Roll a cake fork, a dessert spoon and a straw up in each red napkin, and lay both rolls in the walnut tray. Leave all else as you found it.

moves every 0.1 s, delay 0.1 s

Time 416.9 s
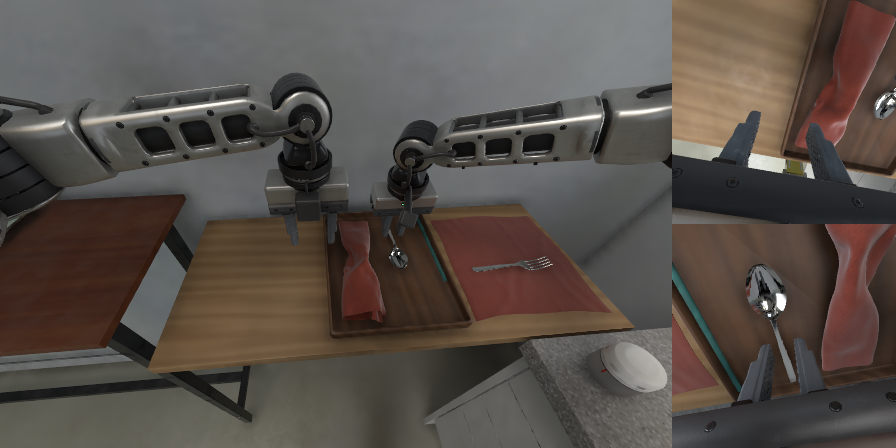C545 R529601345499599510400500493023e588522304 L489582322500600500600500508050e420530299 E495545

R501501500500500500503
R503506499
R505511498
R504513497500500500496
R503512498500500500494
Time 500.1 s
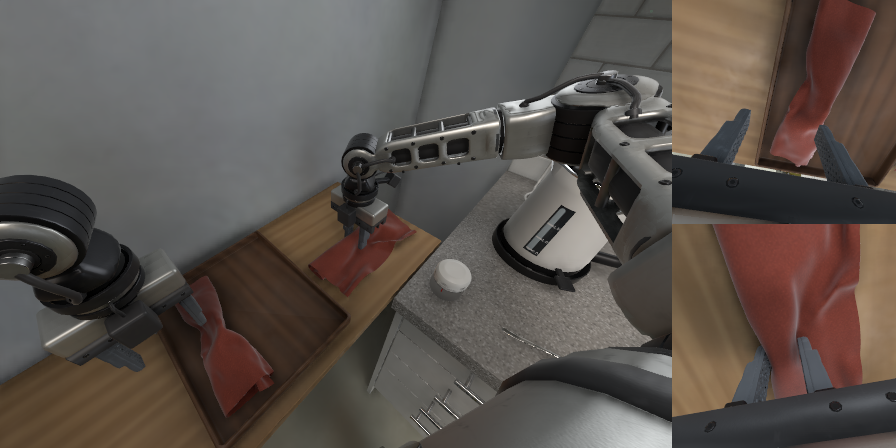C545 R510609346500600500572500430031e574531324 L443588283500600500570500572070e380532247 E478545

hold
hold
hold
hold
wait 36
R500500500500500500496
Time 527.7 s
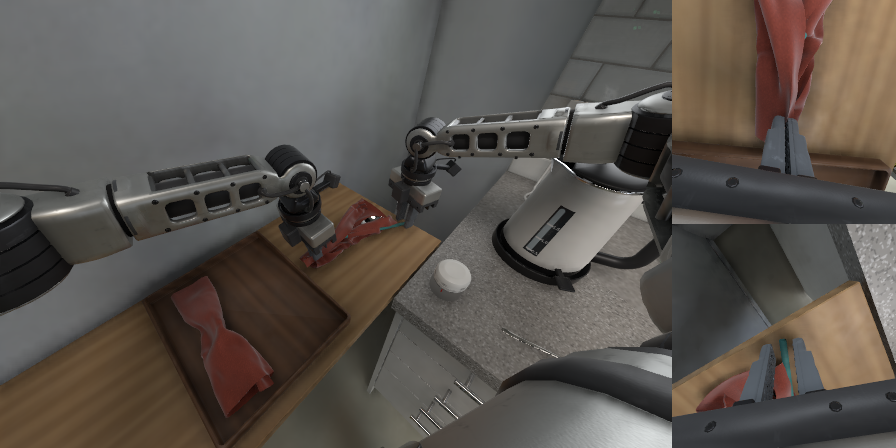C545 R541610361500600500546500411021e591531315 L488604332511599509564500423002e426541283 E478545

hold
R499500500500500500495
hold
R500500500500500500495
hold
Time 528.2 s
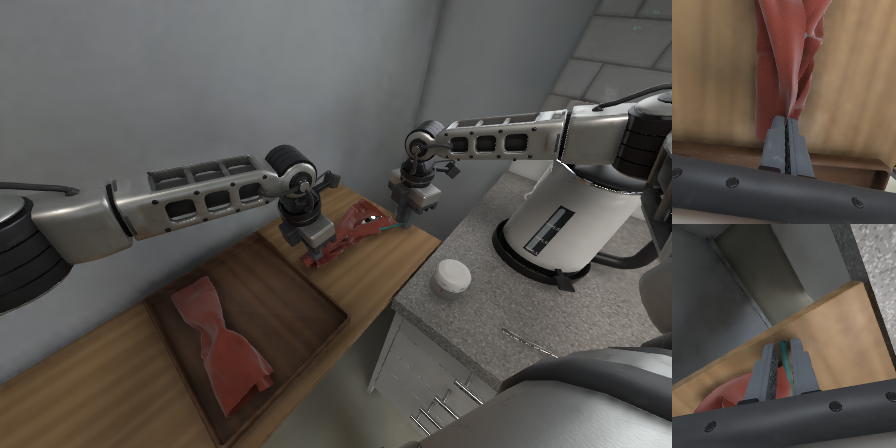C545 R540610361500600500546500411012e591531316 L488604332511599509564500423002e426541283 E478545

R500500500500500500497
R500500500
R500500500500500500497
hold
hold
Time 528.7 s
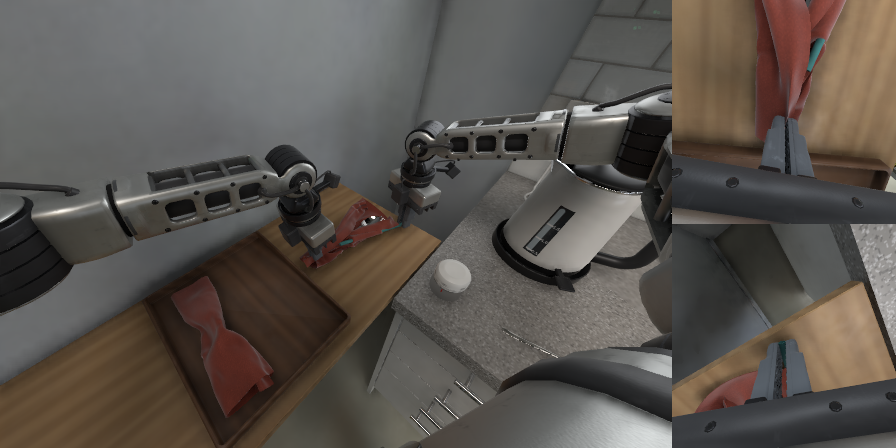C545 R540610361500600500546500411007e591531316 L488604332511599509564500423002e426541283 E478545

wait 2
R501500500
R502499501
R504499502
R505498503
R505498503
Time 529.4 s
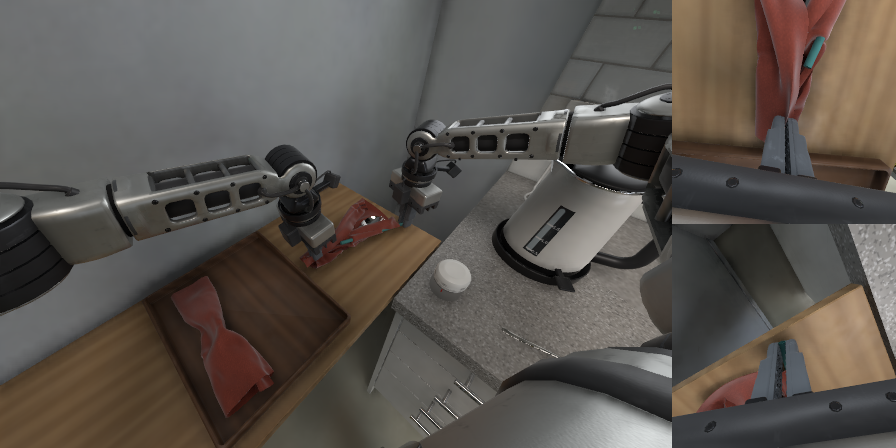C545 R542610362500600500546500411006e592531315 L488604332511599509564500423002e426541283 E478545

R505498503
R505499503
R505500504
R504500503
R504500503
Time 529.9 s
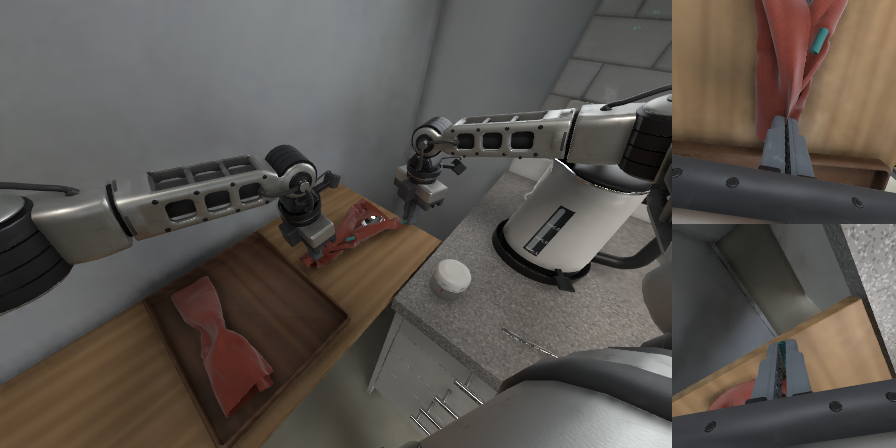C545 R544609363500600500546500411006e592531315 L488604332511599509564500423002e426541283 E478545

R505499503
R505499503
R504499503
R504500503
R503500503
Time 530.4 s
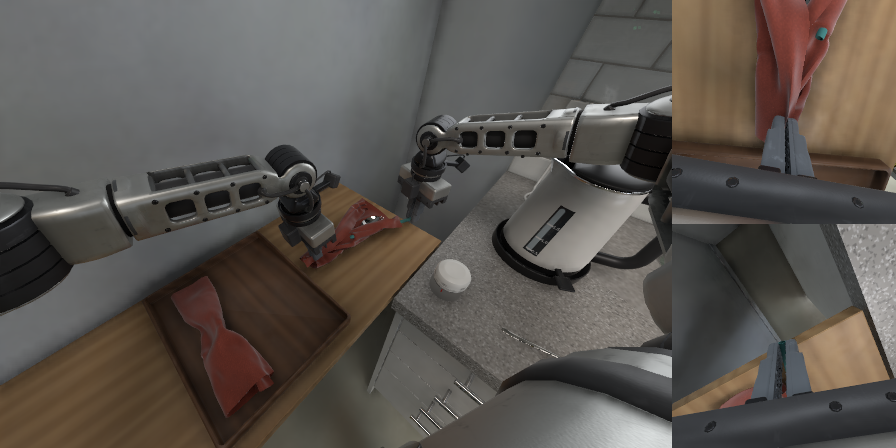C545 R547609365500600500546500411006e593531314 L488604332511599509564500423002e426541283 E478545

hold
hold
hold
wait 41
R502499501
R504499503500499500500
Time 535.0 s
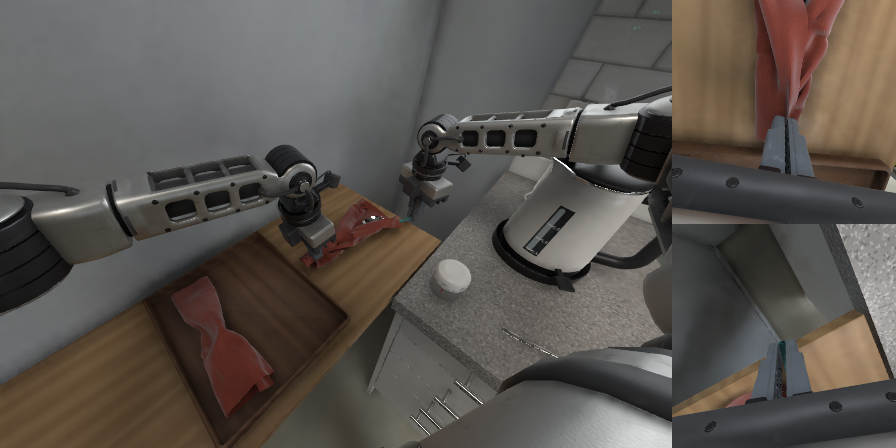C545 R548609366500600500546500411006e593531314 L488604332511599509564500423002e426541283 E478545

R505498504
R505498504500499500500
R504498504500498500500
R504499504
R504499503500499500500
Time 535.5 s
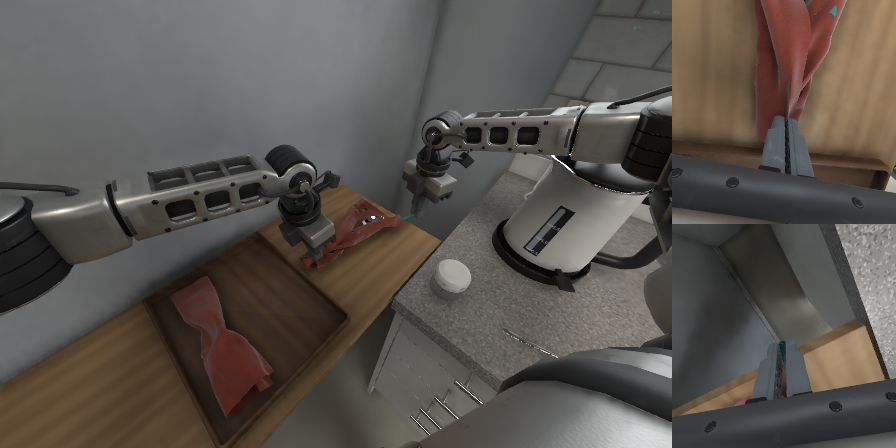C545 R550608368500600500548500413006e593531314 L488604332511599509564500423002e426541283 E478545

R504499503500499500500
R504499503500499500500
R504499503500499500500
R504500504500499500500
R505500504500499500500
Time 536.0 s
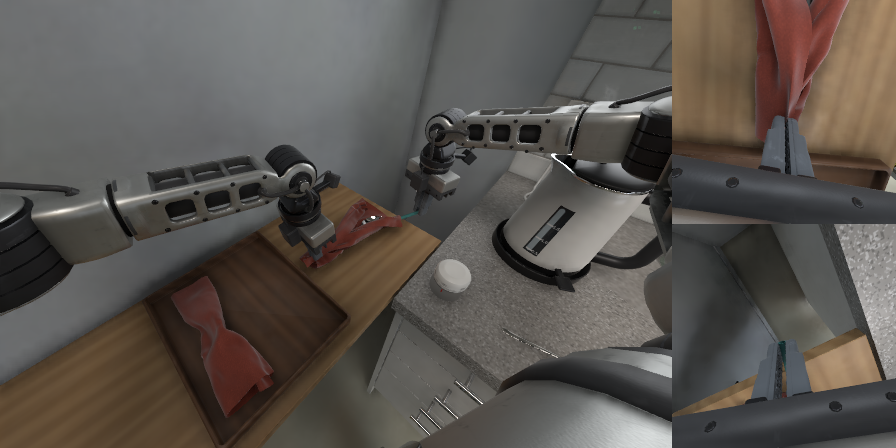C545 R552607370500600500550500413006e593531314 L488604332511599509564500423002e426541283 E478545

R504499504500498500500
R505499504
R504499504500499500500
R504499504500499500500
R504498504
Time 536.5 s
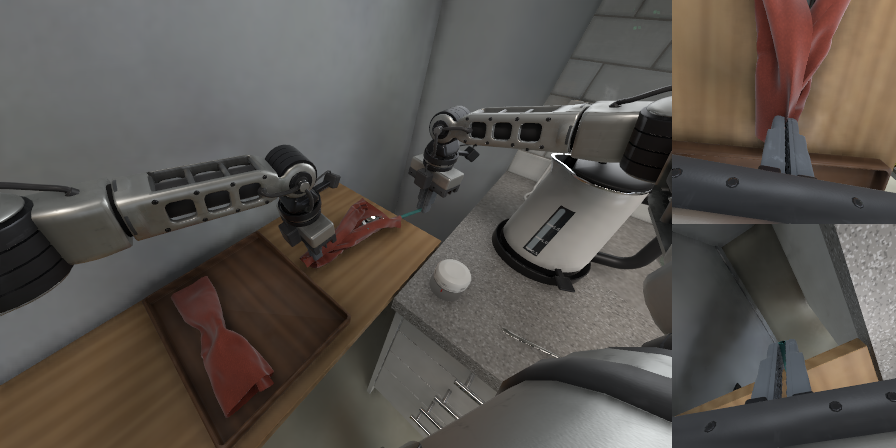C545 R555607372500600500552500415006e593531314 L488604332511599509564500423002e426541283 E478545

R504498504500499500500
R504499504500498500500
R504499504
R504500504500499500500
R503500504
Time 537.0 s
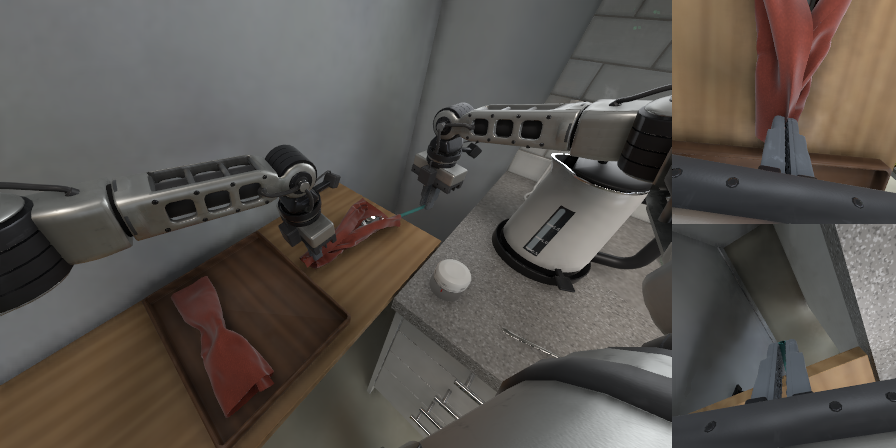C545 R557606374500600500554500416006e592531315 L488604332511599509564500423002e426541283 E478545

R503500504500499500500
R502499504
R502499503500499500500
hold
hold
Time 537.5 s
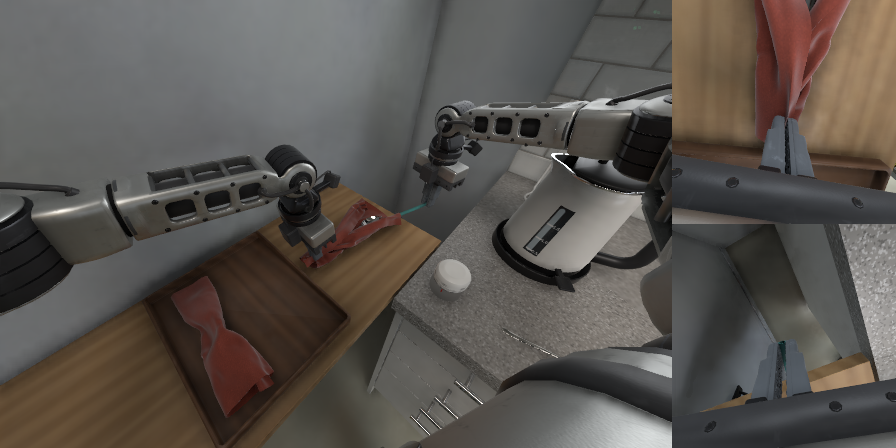C545 R558606376500600500555500417006e592531315 L488604332511599509564500423002e426541283 E478545

hold
hold
hold
R503500502
R506500505500499500500
R510499507
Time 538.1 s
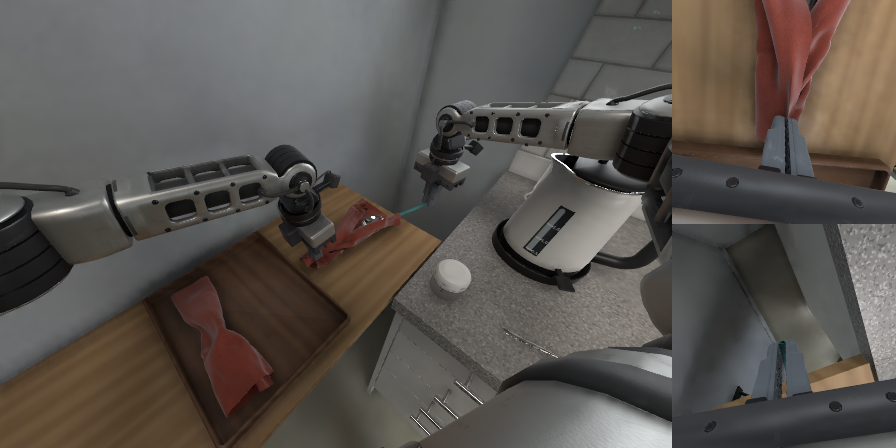C545 R559606377500600500556500417006e592532315 L488604332511599509564500423002e426541283 E478545

R513498509500499500500
R516497511500498500500
R517498513501498500500
R517498514501498500500
R516498515500498500500
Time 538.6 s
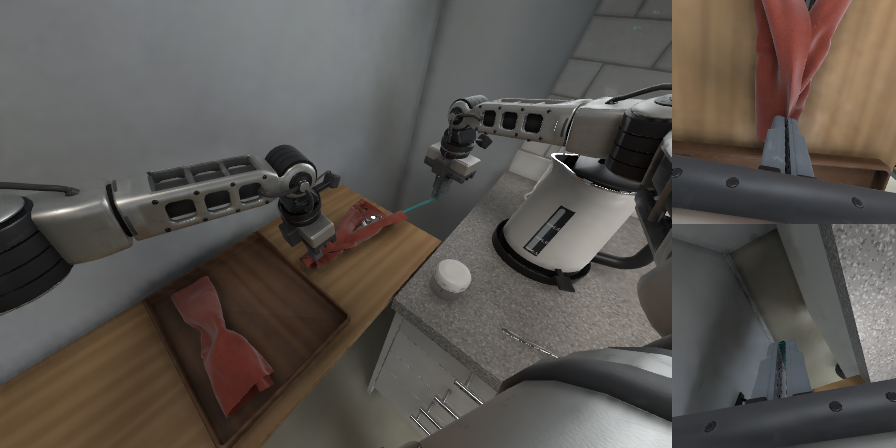C545 R568605383500600501559501419006e590532316 L488604332511599509564500423002e426541283 E478545

R515498515500498500500
R514498514500498499500
R511498510
R506499506500499500500
R503500503
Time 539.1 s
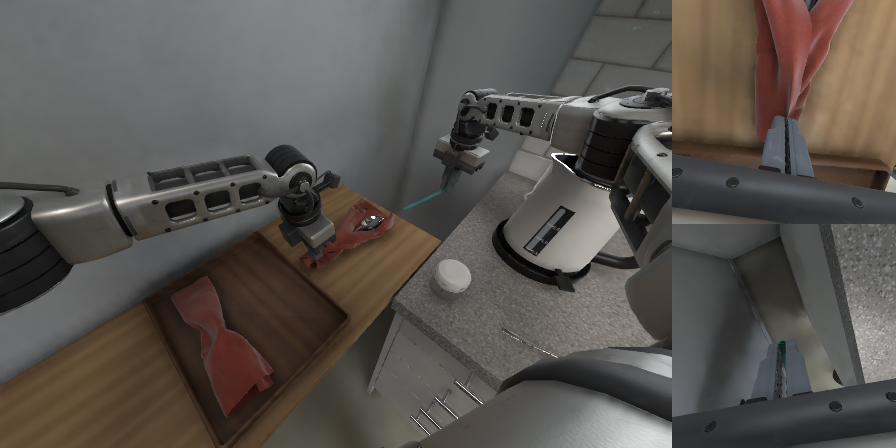C545 R574604389500600500561500421006e585534319 L488604332511599509564500423002e426541283 E478545

hold
hold
hold
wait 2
R499499498 L500499500
R496497496 L499497501500499501500
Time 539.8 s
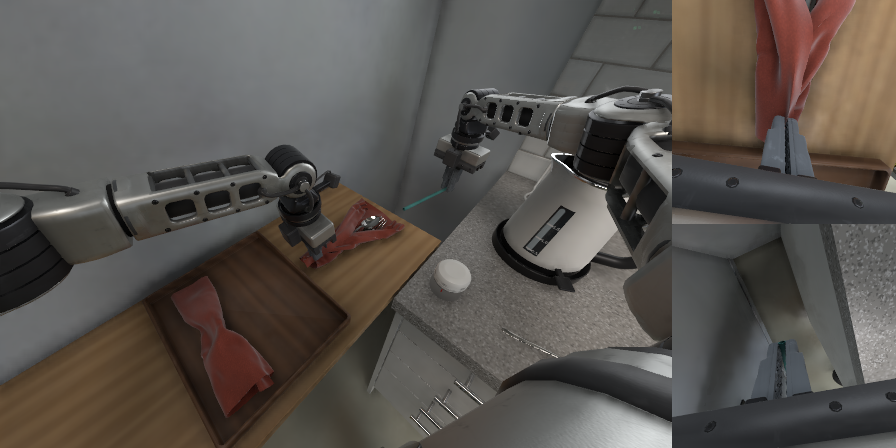C545 R574604389500600500561500421006e585534319 L488604332511599509564500423002e426541283 E478545

R494496493500499500500 L498496502
R492495489e511491494 L497495503500499500500
R491494487500499500500 L496495504499498500500
R490493487500499500500 L496495505499498501500
R489494486500499500500 L496497505500498501500
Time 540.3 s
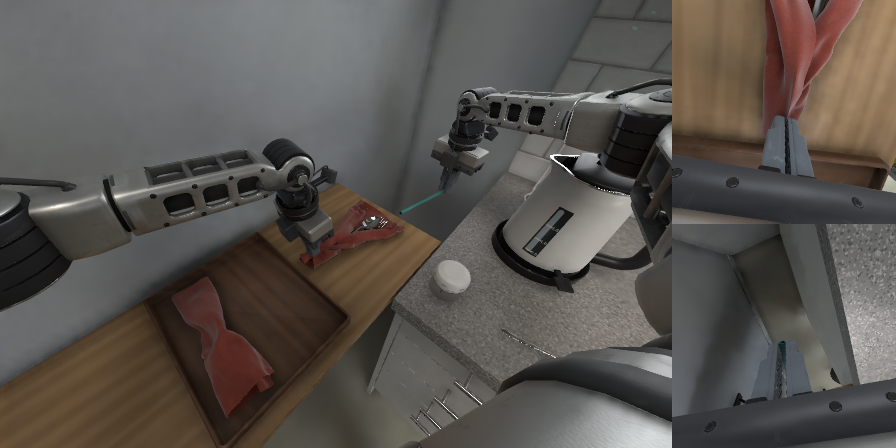C545 R570601384500600501562500422006e590531316 L486602334509599508566500425002e426540283 E478545

R488495485500499500500 L495499505
R488496485500498500500 L494500504500498500500
R487497485 L495500504500498500500
R488498484499498500500 L494501506500498500500
R488498484499497500500 L494501507500498500500
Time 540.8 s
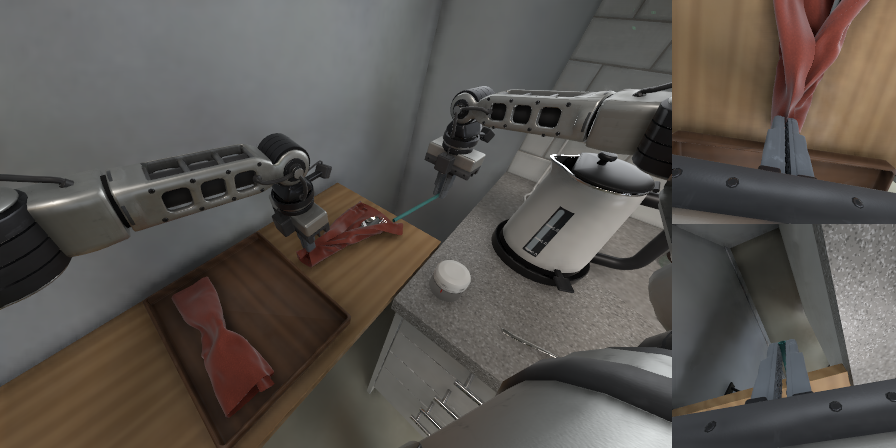C545 R563599375500600501565500424006e595529312 L483602337509599508568500427002e426539283 E478545

R488497485500497501500 L494501506500498500500
R489497485500498501500 L495502505500498500500
R490498486500498500500 L495503505500498500500
R490499488499498500500 L496502505500498500500
R492499491499498500500 L497502504
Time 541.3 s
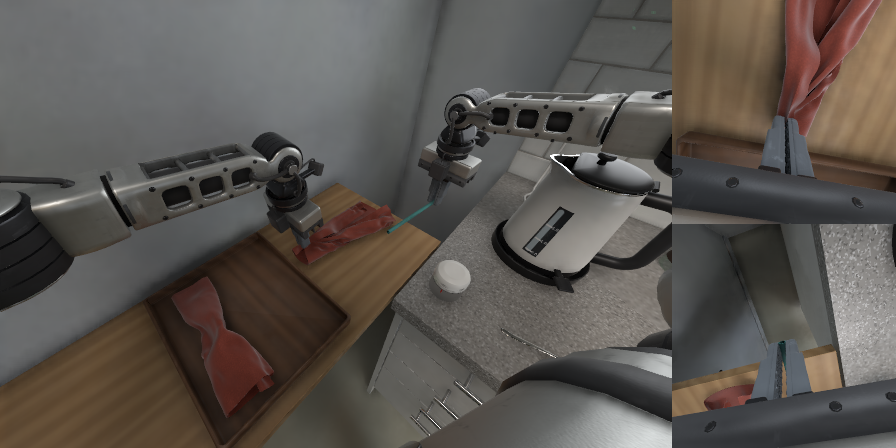C545 R557598368500600500568500427006e598529310 L481603340508599509571500430002e426540283 E478545

R495499494 L498501502500499500500
R498499497
R499500499 L499500500
hold
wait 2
L499503501
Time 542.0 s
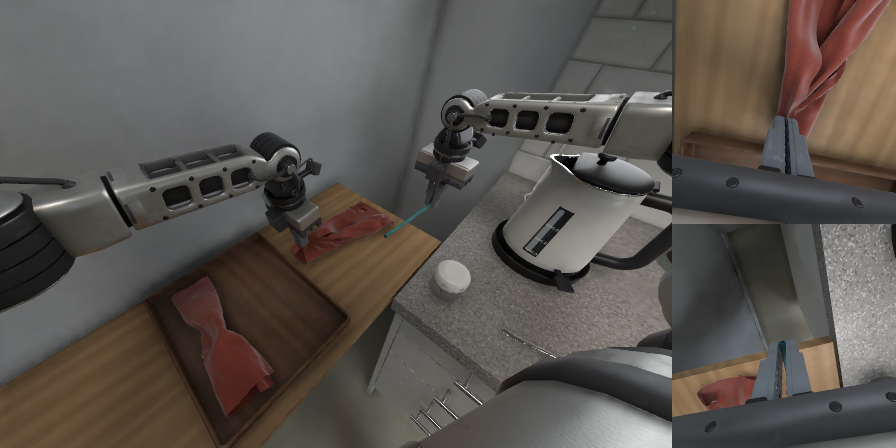C545 R556598366500600500569500427006e599529310 L480604340508599509572500430002e426540283 E478545

L498506502
L499507502
L499506502500500500516
L499504502
hold
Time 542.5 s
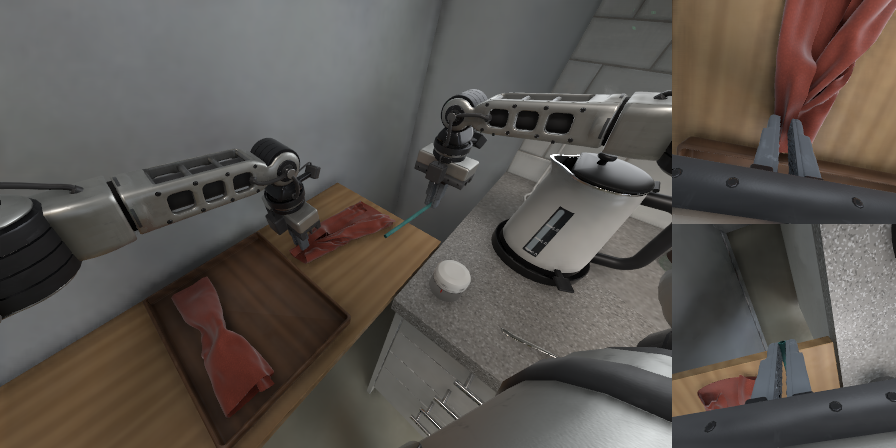C545 R556598366500600500569500427006e599529310 L479607341508599508572500430018e427542283 E478545

hold
L500499500500500500506
L499498500
L499497500
hold
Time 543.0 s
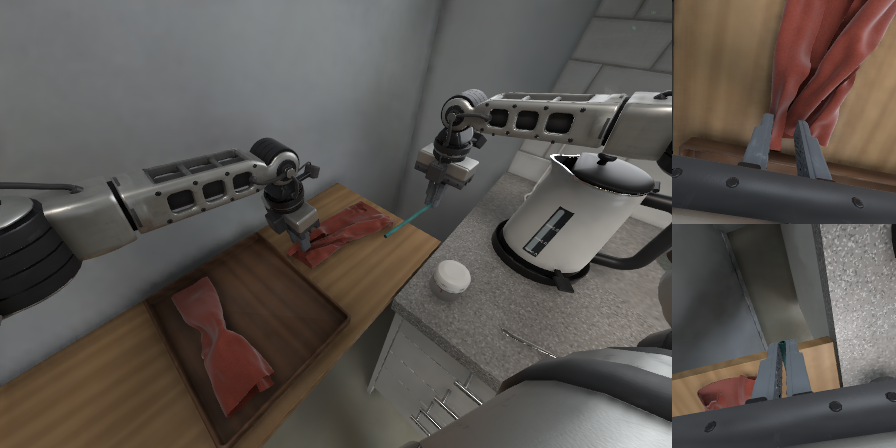C545 R556598366500600500569500427006e599529310 L479606341508599509572500430024e427541283 E478545

hold
hold
hold
hold
R498499495500501500500 L500499501
R495499489500502500500 L500497500
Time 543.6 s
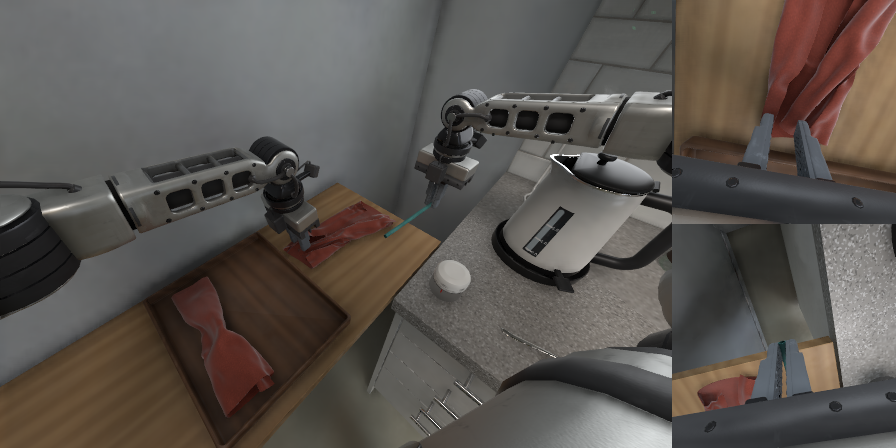C545 R555598365500600500568500427006e599529309 L479606341508599508572500430024e427541283 E478545

R491498482500504500500 L500495500
R487497476500505500500 L500495500
R484496472500506500500 L499495500
R482496470500507500500 L499495500
R479497470500509500500 L499494501
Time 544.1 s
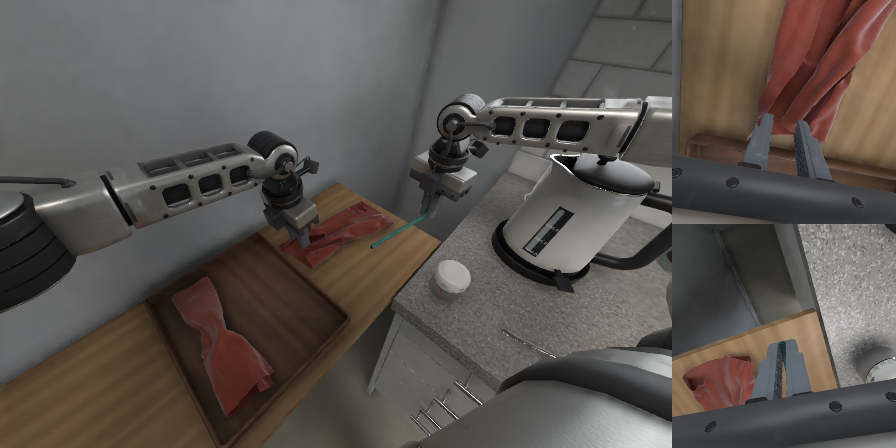C545 R548596352500600501561500421006e602529306 L479603341508599509572500430024e426540283 E478545

R477497471500511500500e498496501 L499494501500500500504
R476498471499513500500e497494503 L499495500
R476498471499515500500 L499495500
R475499471500515500500 L498494501500501500497
R474499471500515501500 L498494501
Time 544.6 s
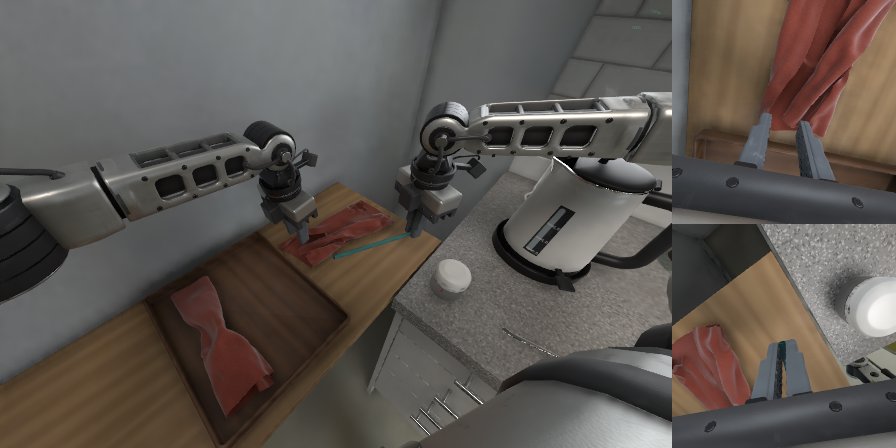C545 R535594336501600501539500408006e600526308 L478599342508599508571500430026e426538283 E478545

R475499472499515501500 L498495501
R475499473499515500500 L499496501
R475499475500515500500 L499496502
R475499477500515500500 L499495502
R475501478500514500500 L499495502500500500504
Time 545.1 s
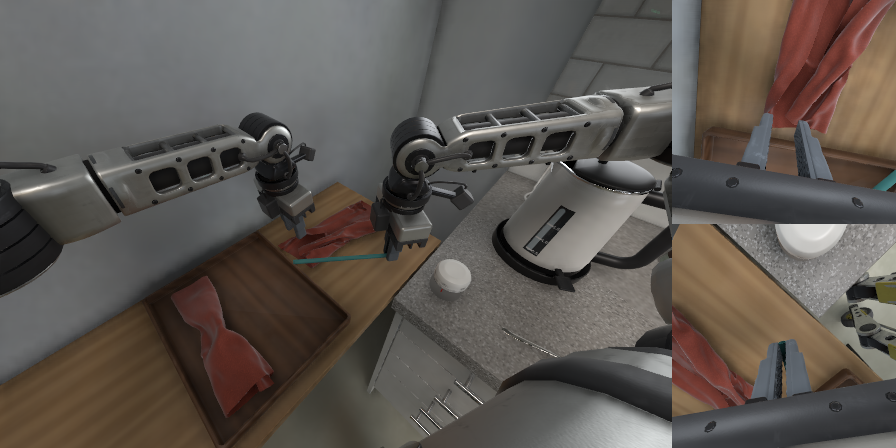C545 R521594322500600500512500401006e592525315 L477597343509599508571500430025e426537283 E478545

R476502477500514500500e476496515 L499496503
R477501477500515501500e476496513 L498496504
R478500479500515501500e476498512 L498495503
R478501480499515500500e472500512 L498495503
R477503481499515500500e470500512 L498496504
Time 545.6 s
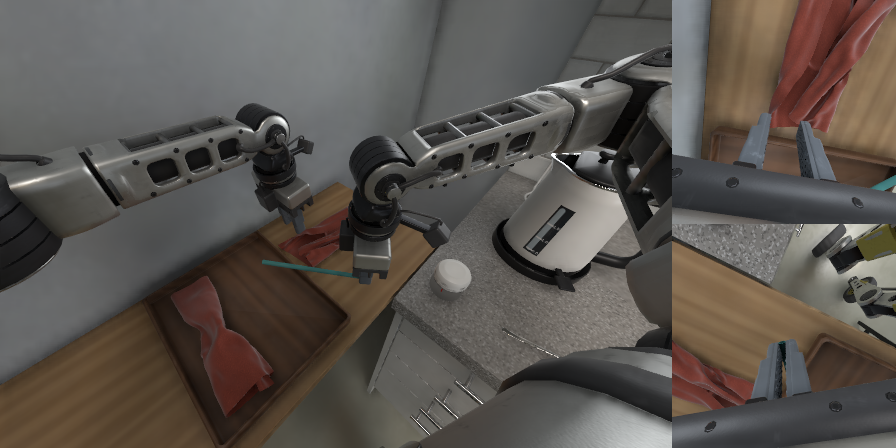C545 R509594310501600500484500401006e578524322 L476594344508599508571500430029e426535284 E478545

R478505482500515500500 L499497505500500500503
R480507483500515501500 L499496505
R482510486500514501500 L499497504500500500496
R484512490500512500500 L500497504
R489512493500509500500 L500498503
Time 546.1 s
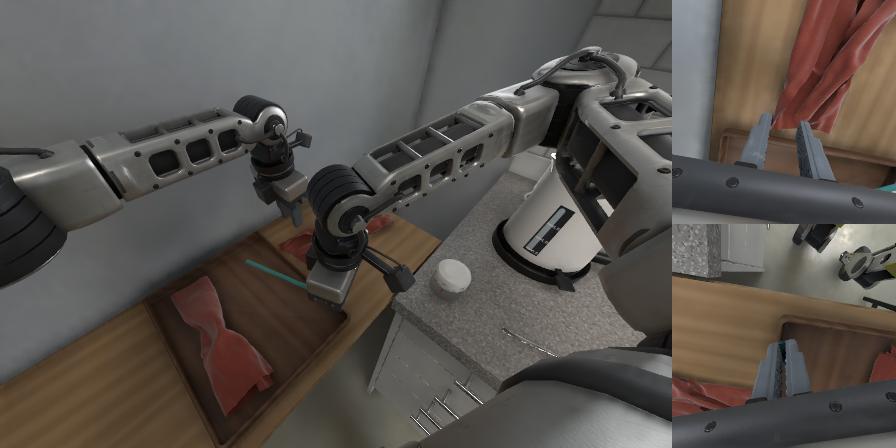C545 R498599301500600500459500409006e563527327 L476592347508599508571500430028e428534284 E478545

R493509496500506500500 L499499503
R496505498
hold
hold
hold
R497507500
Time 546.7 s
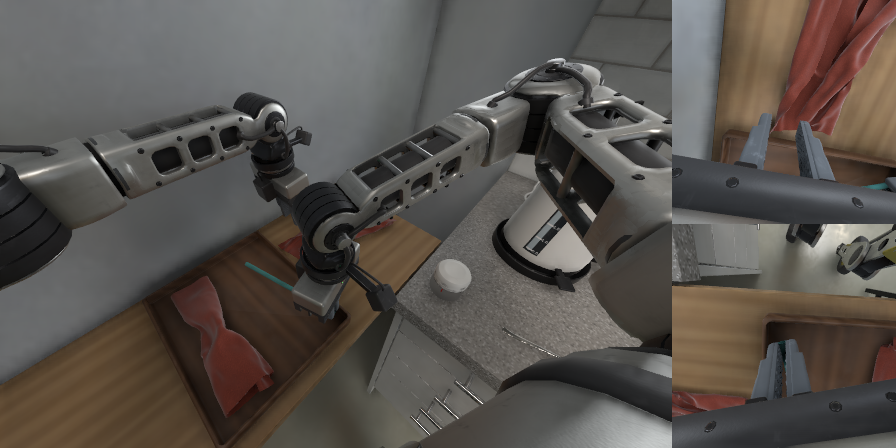C545 R496602300501600500454500411006e560529328 L476592347508599508571500430028e429534284 E478545

R494513500
R493515499
R495514499
R497511499
R499507499500500500510
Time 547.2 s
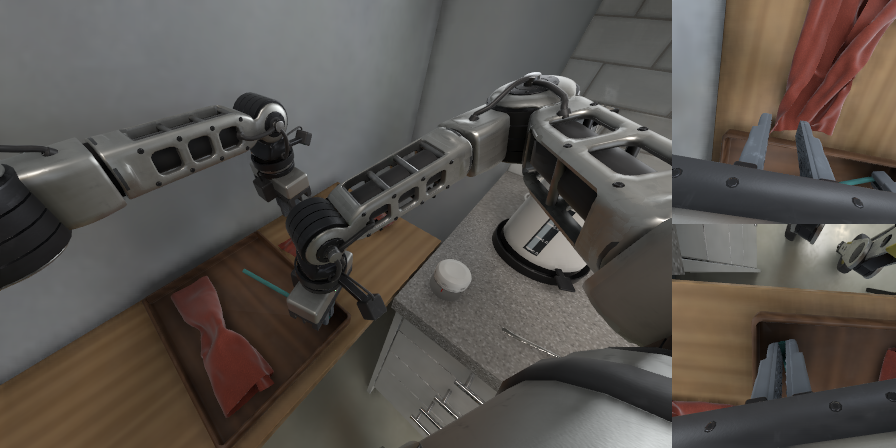C545 R494608300501600500454500411006e556533328 L476592347508599508571500430028e429534284 E478545

R500504500
hold
hold
hold
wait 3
R500492500
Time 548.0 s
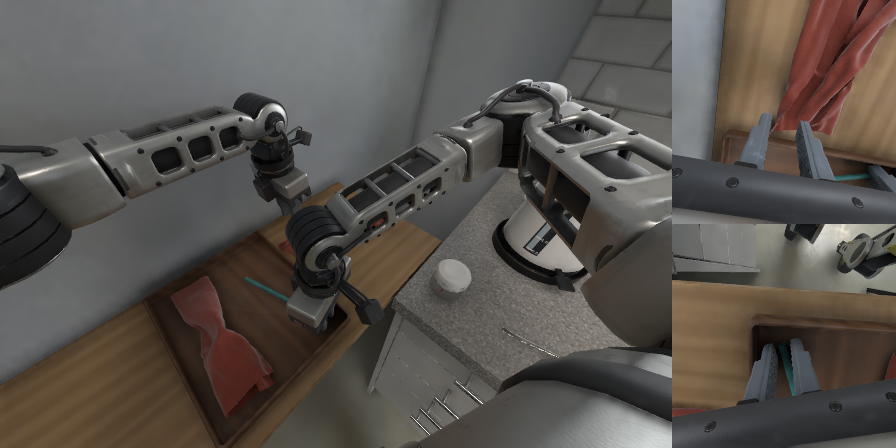C545 R493610300501600500454500411016e556534328 L476592347508599508571500430028e429534284 E478545

R500484501500500501505
R500478503
R501477505500497500500e505484499
R505479509500491500500e510482498
R511482514500486500500e519486496
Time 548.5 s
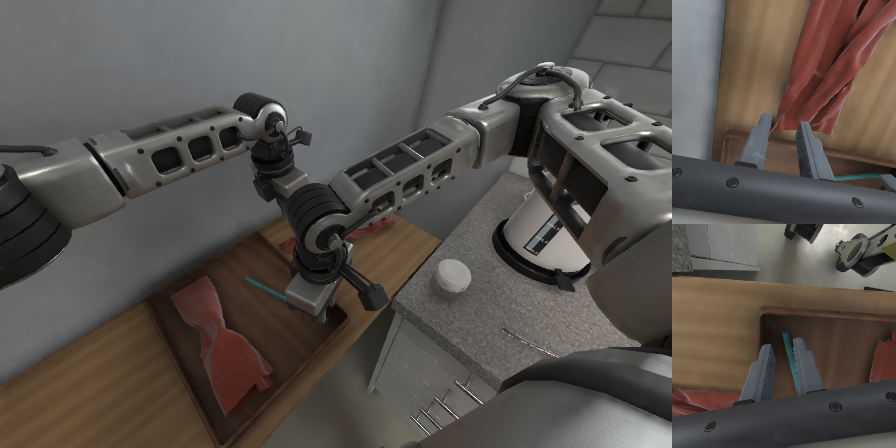C545 R494600301500600500458500409021e560526328 L476592347508599508571500430028e429534284 E478545

R516485521500484500500
R520487526500484500500
R522490530500484500500 L500499500
R523494531500483500504
R521497529500483500500
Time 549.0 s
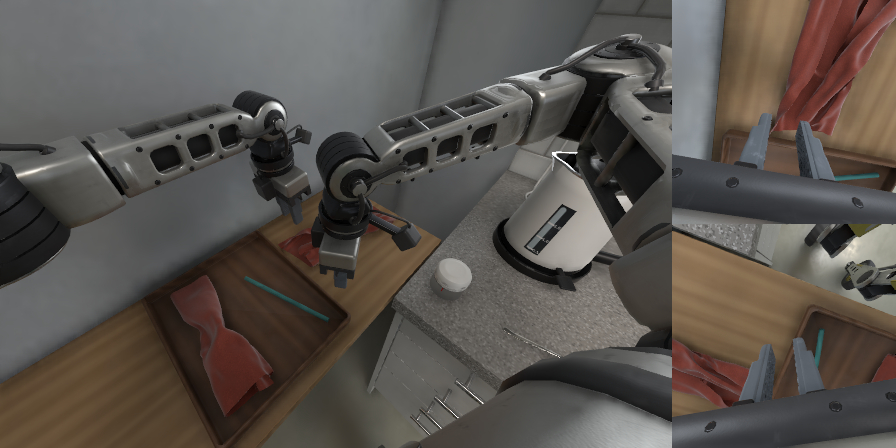C545 R504592315499600500486500401023e576523323 L476591347509599508571500430028e428534284 E478545

R519498528500484500500
R518499529500483500500
R517499530500483501500
R515498531500483501500
R514497533500484501500e507497496
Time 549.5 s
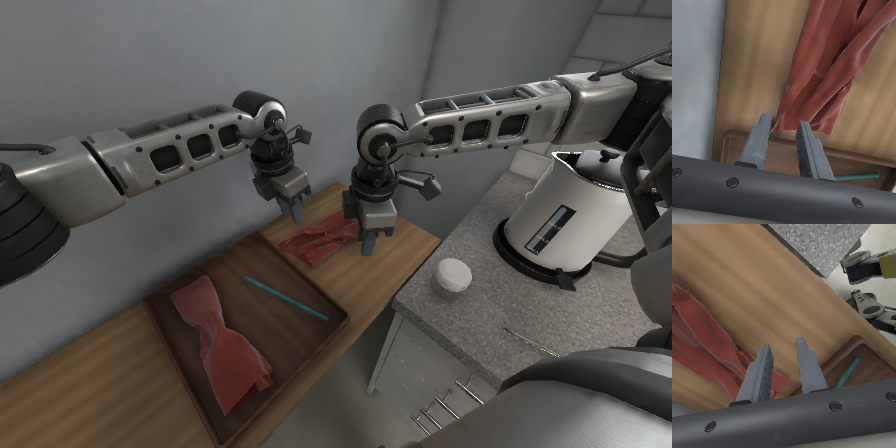C545 R514591331498600499518499402025e585524319 L476591347508599508571500430028e428534284 E478545

R513498535500484501500
R512498537500483501500
R511499536500483500500
R510499536501483501504
R509500537500484501500
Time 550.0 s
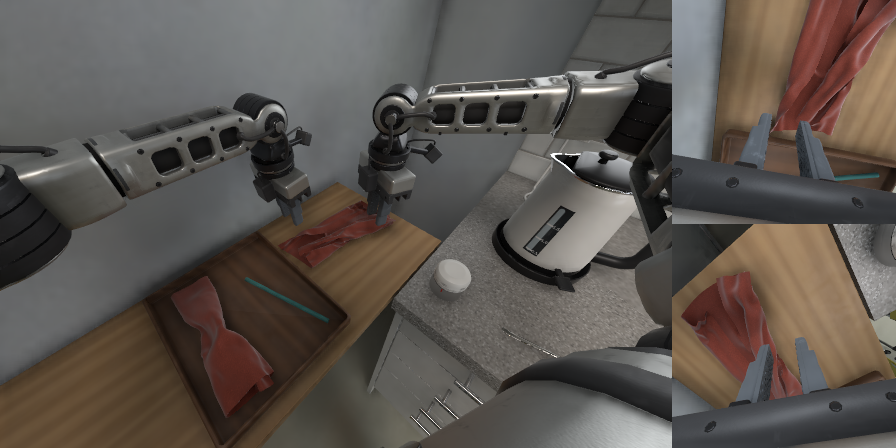C545 R520591350497600498547499412027e585525319 L476592347508599508571500430028e428534284 E478545

R509501537500485501500
R504503536500486501500
R499504534500488500500
R498503527500491500500
R499502518500493500503
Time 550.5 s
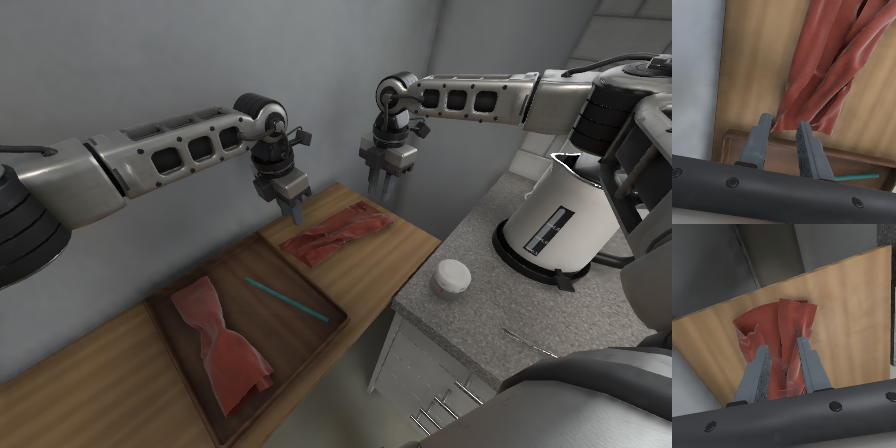C545 R523592369496600496568499427029e576527323 L476592347508599508571500430028e429534284 E478545

R500501509
R500500502501499500497
R500500500
hold
hold
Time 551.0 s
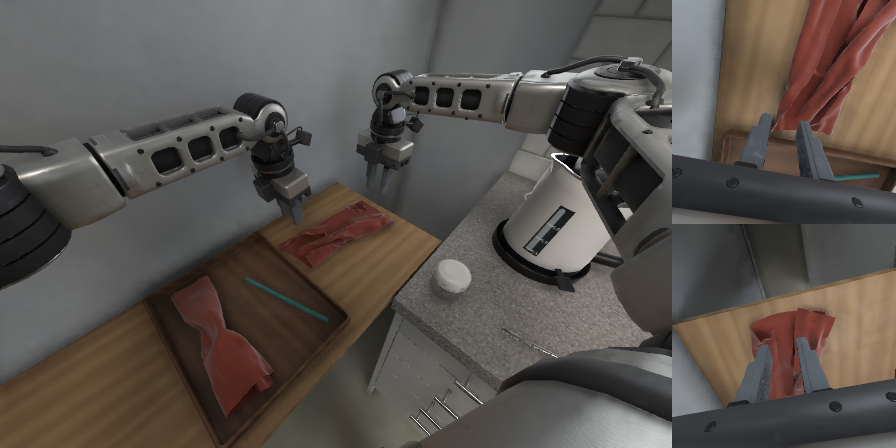C545 R523592373496600496571500430028e575528324 L476592347508599508571500430028e429534284 E478545

hold
R502500497501501501500 L501501499500501500504
R504501494502502502500 L502503497501502501500
R507502492503503504500 L503505494501503501500
R509502490504504505500 L504506492501504501500
R509503489505504506500 L505507492501506501500
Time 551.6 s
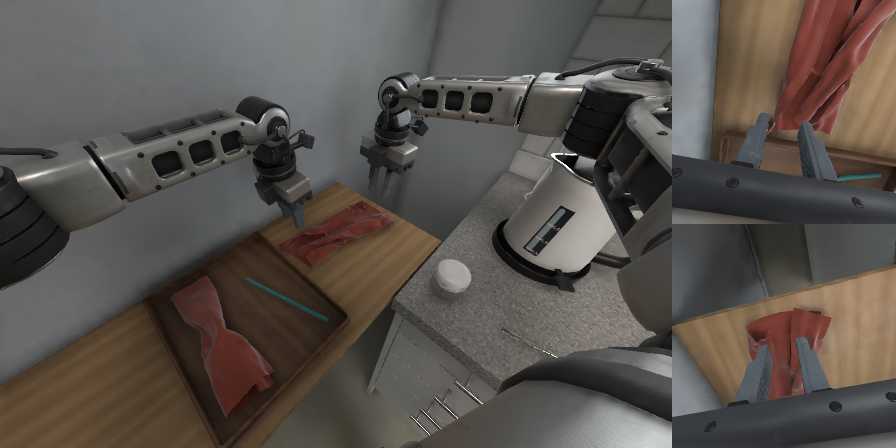C545 R525593370492600500569505428028e583528320 L476593346508599509569501427032e427535284 E478545

R509504488506505506500 L506508492501506501504
R508507486505505506500 L505510492501505501500
R507509486505506507500 L505510492501505501500
R506509487505506508500 L504510493501505501500
R506509488505506507500 L503511494501504501500
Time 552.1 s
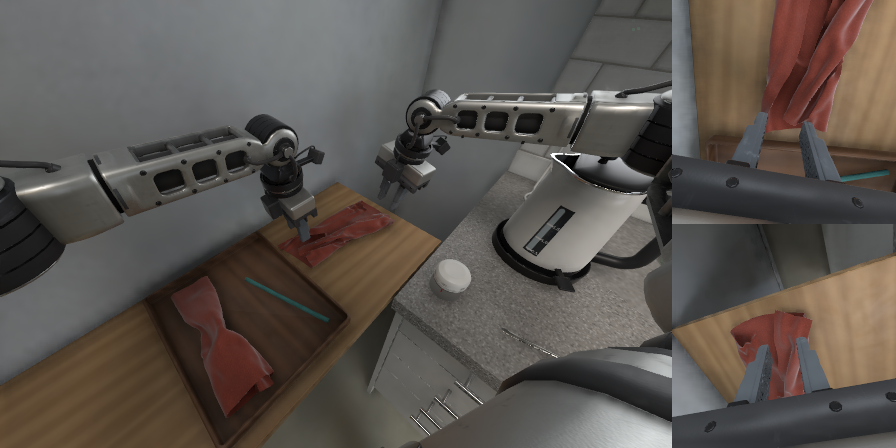C545 R529596363480597512559521422028e597531311 L479598341507599511561504421036e426537283 E478545

R505510490504506507500 L503511495501503501500
R504509492503506506500 L503510496501503501505
R503507494503504505500 L503508498501503501500
R501505495502502503500 L502505499500502501500
R500503497 L501502499500501500497
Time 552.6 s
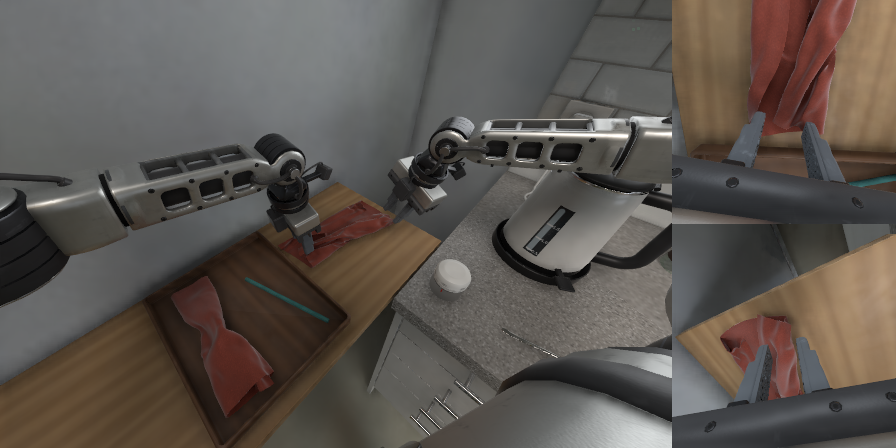C545 R532601359471593521549533419028e604532305 L481604339505599512556507417041e426539283 E478545

R500501499500501500500
L499500500500500500500
hold
hold
hold
R500501501500500500504 L501501500
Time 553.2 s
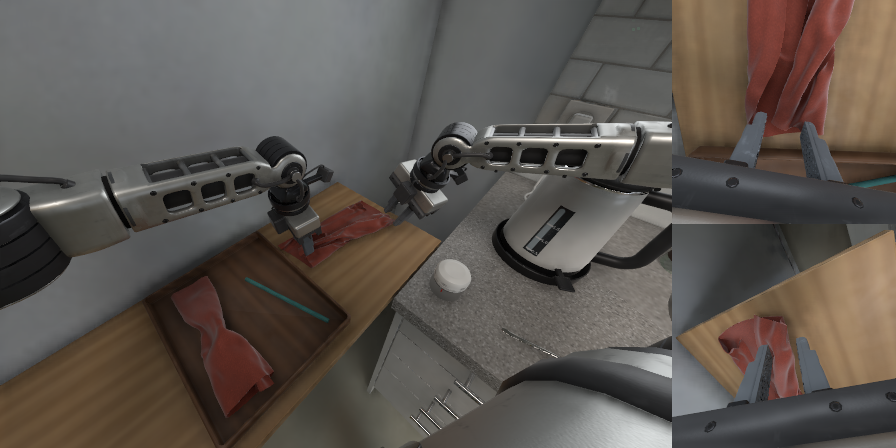C545 R531601358471593521548533419028e604533305 L481604339505599512555507417038e426539283 E478545

R499503501 L501502500
R499504502 L501503500
R499505502 L501504501500501500500
R498505503 L501505501
R497506503e496497505 L501506500500501500500
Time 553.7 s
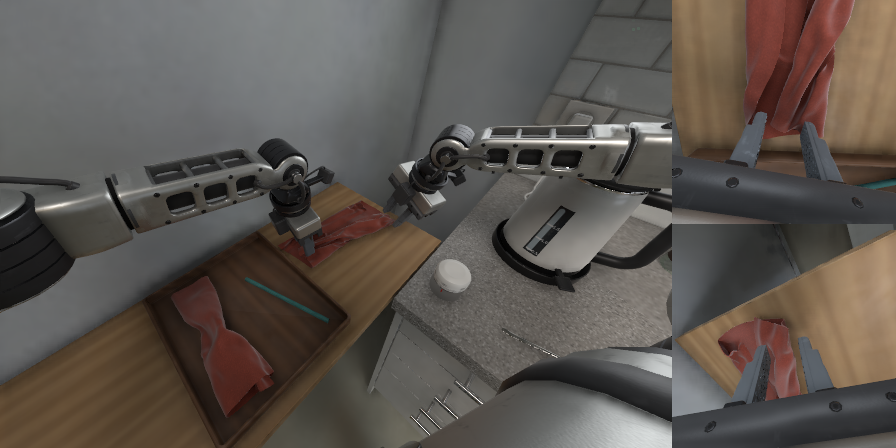C545 R531603359471593521548533419032e603533306 L481605339505599512555507417038e427540283 E478545

R497506503500499500505e496498504 L501506500
R498505503500500500504 L501505501499501500503
R499506503500500500500 L501504502
R499505503 L501503501500501501496
R499504501 L501503500
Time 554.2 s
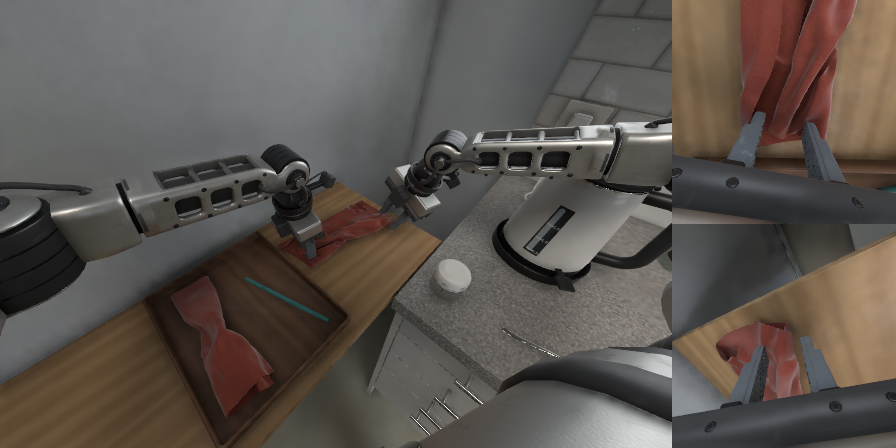C545 R530606361471593521548533419036e601533308 L482608340505599511553506416041e429542283 E478545

R499503501500500500493 L500502500500501500492
L500501500
R501500500500500500493 L500500499500500500490
R501500499 L501500499500500500490
R501501498500500500490 L501501499500500500493
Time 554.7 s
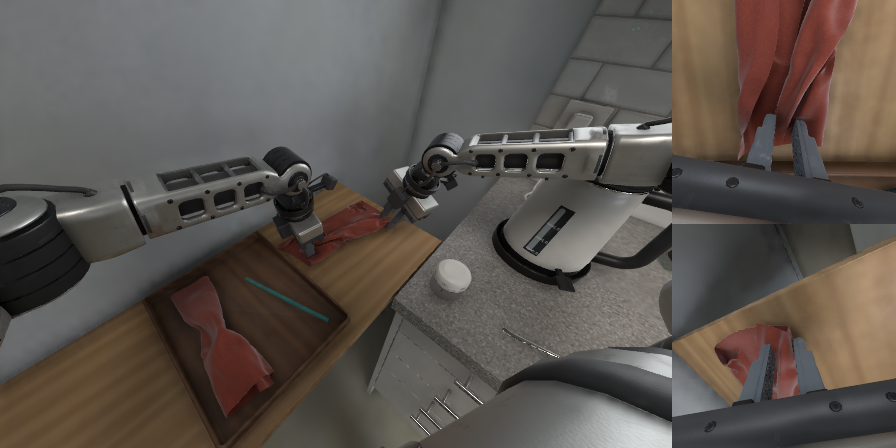C545 R530607361471593521548533419022e601533308 L482609339505599511552506415019e429542283 E478545

R501501498500500500490 L501501499
R501501498500500500496 L501500499500500500496
L500500499
R501500500500500500495
R501500499
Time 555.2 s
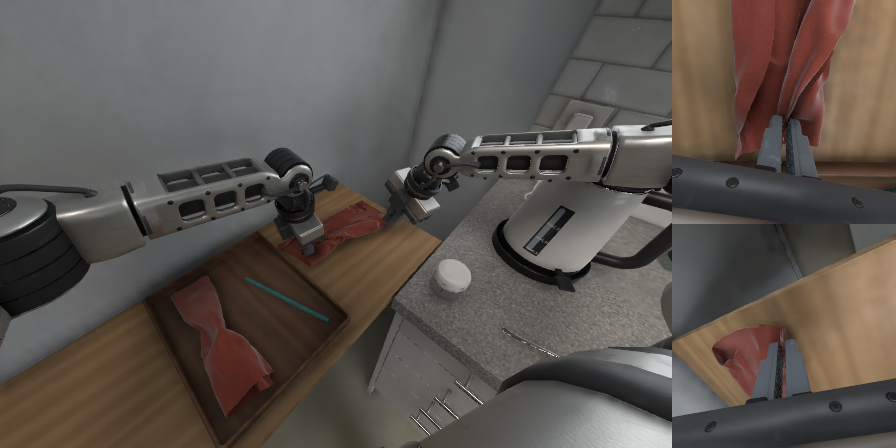C545 R530607360471593521548533419002e601533307 L483609339505599511552507415007e428542283 E478545

L501500499
hold
L500500500
hold
hold
R500499499 L501498499
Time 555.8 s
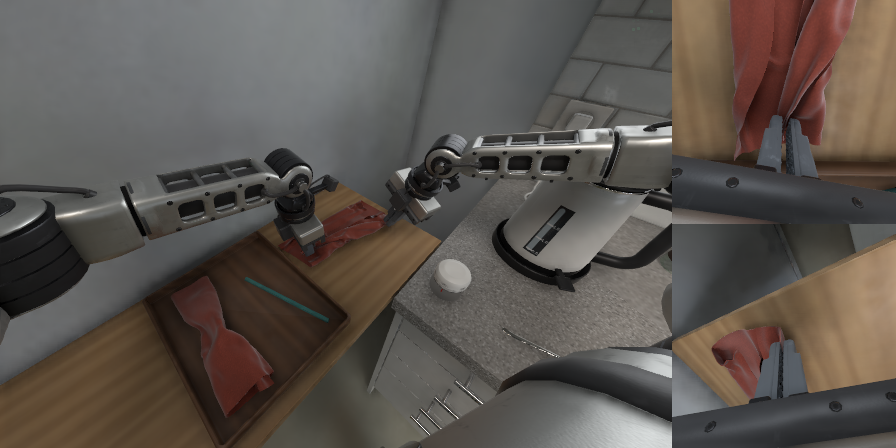C545 R530607360471593521548534419002e601533307 L483609339505599511552506415007e428542283 E478545

R500497499 L501496498500499500500
R501495499499499499500 L502494497
R502493498499498498500 L503492497500498500500
R502493497499498498500 L504491496501498500500
R503493497499499498500 L504491494501498500500
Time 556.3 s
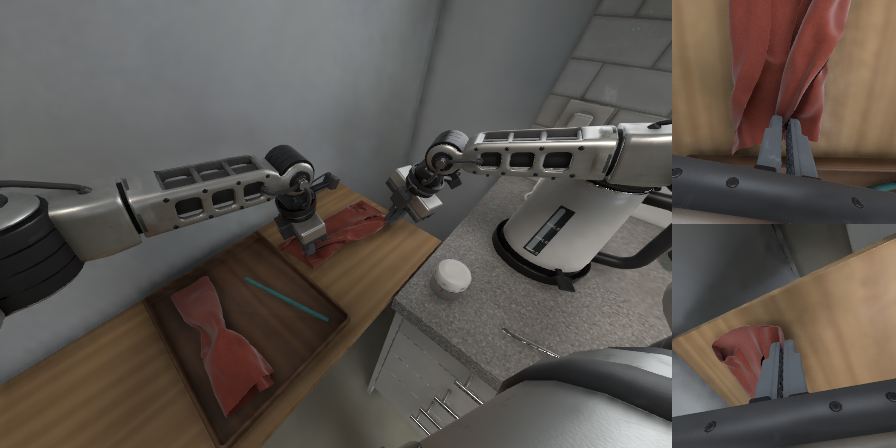C545 R531605359472594520550532420002e602532307 L484606337505599511554507416007e428540283 E478545

R504493497499499498500 L504492492
R505493497499498498500 L505493491501498500500
R505494495498498498500 L506493491501498501500
R505494494498498497500 L506494491501498501500
R505495494498498497500 L507497492501498501500
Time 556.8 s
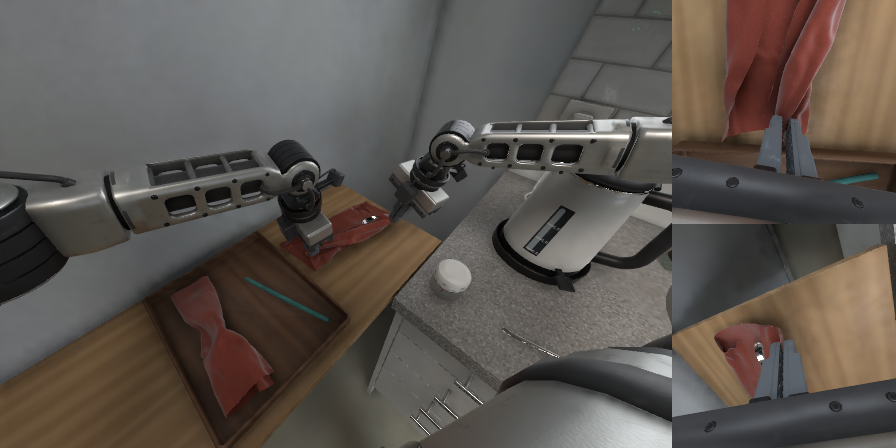C545 R533601357475595517554528420002e603531306 L487602333504599513557509418007e427537283 E478545

R506497494498498498500 L506499492501498501500
R506498494498498498500 L506499492501499502500
R506499494498498498500 L506499492501499502500
R506500495499498497500 L507500493501498501495
R506500495499498497500 L506500494
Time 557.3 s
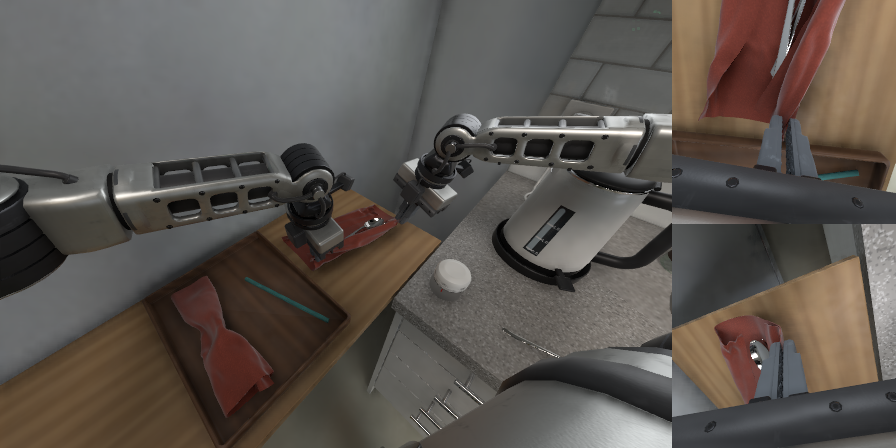C545 R536600354479597513558523422002e604531304 L490601329501599516560512421007e428537284 E478545

R504500496 L505499495501499501500
R503500497499500499500 L504499496
hold
hold
hold
